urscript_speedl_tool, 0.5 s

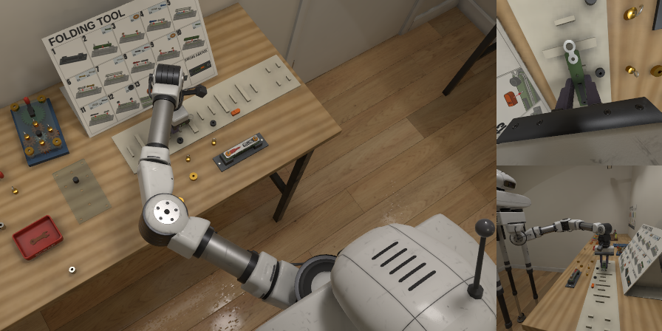R -89 1256 712, 0 100 0, 56 0 -83, 21. Base. Camera 2143, 9 90 43, 100 -10 0

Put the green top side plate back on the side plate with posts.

speedl(in_tool([0.042, 0.047, -0.041, 0.00, 0.00, 0.00]), a=5)
rq_move(217)
set_base([0.000, 0.000, 0.000])
